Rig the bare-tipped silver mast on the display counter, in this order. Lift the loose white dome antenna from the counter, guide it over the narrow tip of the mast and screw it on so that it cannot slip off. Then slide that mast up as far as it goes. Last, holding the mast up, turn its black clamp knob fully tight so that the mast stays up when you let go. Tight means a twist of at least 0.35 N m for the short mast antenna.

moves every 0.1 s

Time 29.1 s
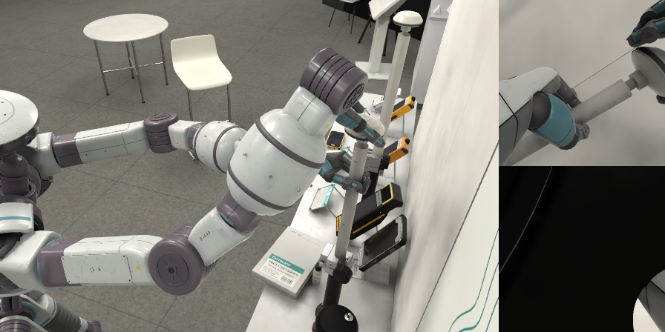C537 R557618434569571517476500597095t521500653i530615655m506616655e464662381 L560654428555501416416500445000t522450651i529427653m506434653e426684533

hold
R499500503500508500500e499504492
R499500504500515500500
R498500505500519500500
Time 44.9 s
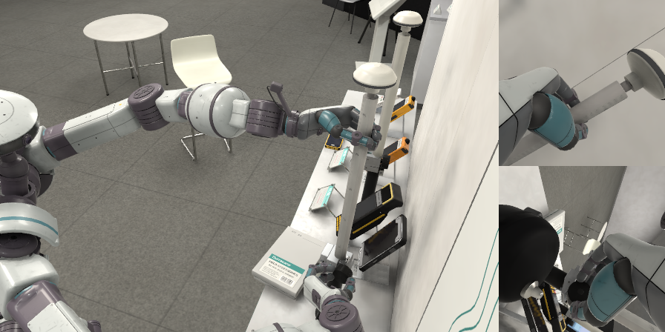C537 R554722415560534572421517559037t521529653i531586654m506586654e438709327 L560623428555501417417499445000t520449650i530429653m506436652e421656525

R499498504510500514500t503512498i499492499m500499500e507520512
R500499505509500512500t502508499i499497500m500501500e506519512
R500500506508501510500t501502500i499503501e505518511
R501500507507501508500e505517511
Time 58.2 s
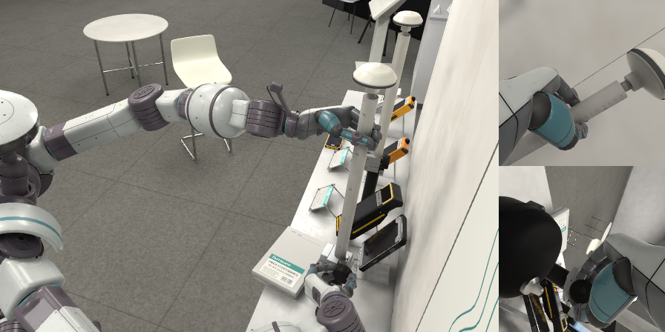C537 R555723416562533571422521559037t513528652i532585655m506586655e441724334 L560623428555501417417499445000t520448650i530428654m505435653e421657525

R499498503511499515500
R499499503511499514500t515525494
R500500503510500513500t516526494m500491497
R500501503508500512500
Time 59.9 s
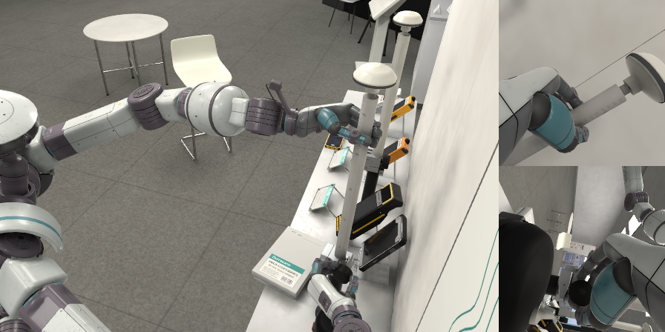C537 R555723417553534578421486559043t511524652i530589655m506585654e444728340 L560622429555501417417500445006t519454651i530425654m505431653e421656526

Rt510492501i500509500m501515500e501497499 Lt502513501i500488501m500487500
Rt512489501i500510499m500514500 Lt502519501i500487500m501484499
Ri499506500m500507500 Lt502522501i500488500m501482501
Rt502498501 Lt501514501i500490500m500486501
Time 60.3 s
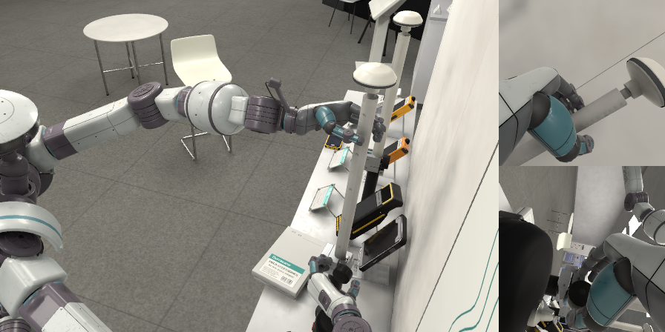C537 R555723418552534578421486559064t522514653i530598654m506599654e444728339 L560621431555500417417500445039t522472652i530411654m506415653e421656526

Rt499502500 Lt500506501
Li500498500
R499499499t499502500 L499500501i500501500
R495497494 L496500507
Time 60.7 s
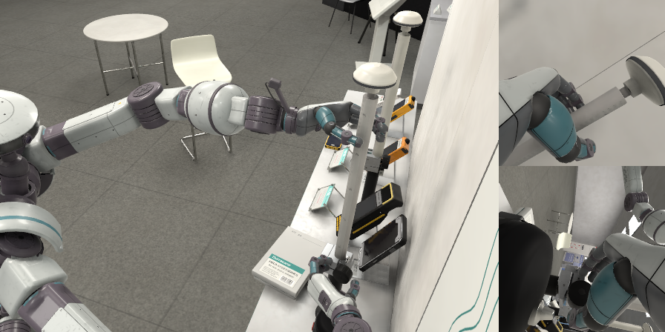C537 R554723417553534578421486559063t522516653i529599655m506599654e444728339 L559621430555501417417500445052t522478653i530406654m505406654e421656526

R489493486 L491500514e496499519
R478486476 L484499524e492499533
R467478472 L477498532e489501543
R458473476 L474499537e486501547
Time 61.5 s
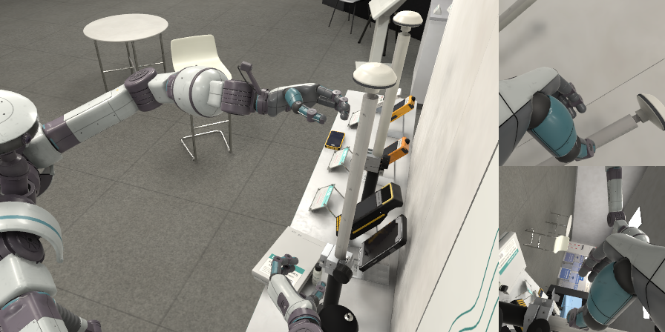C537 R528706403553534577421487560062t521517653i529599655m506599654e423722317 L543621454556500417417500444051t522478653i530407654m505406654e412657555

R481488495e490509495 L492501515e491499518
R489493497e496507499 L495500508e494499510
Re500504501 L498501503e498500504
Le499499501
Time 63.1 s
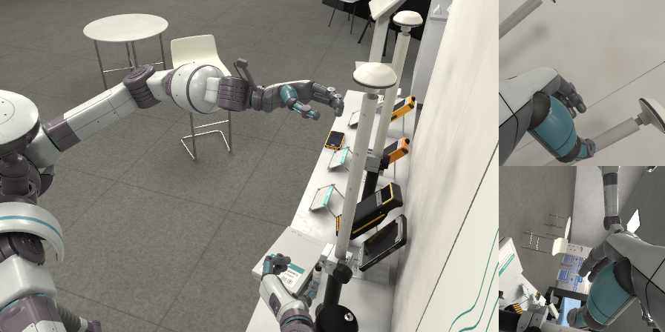C537 R524704402552534578420486559062t521517653i529599655m506599654e421725316 L541621457555500417417500445051t522478653i530407654m505406654e409657561

hold
hold
hold
hold
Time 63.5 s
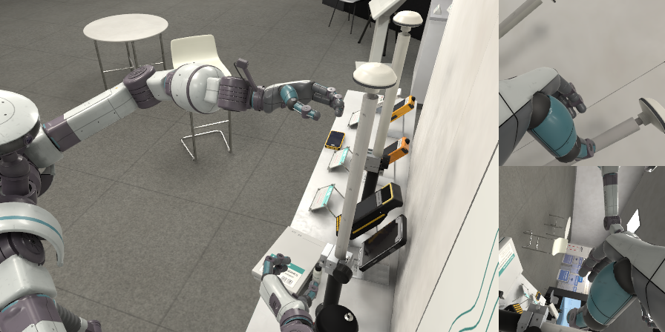C537 R524704402552534578420486559062t521517653i529599655m506599654e421725316 L541621457555500417417500445051t522478653i530407654m505406654e409657561

hold
hold
hold
hold
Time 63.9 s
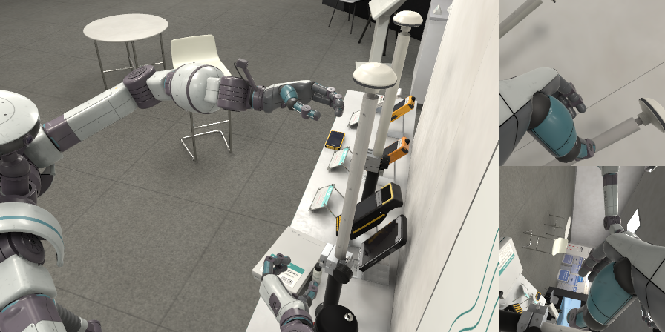C537 R524704402552534578420486559062t521517653i529599655m506599654e421725316 L541621457555500417417500445051t522478653i530407654m505406654e409657561

done
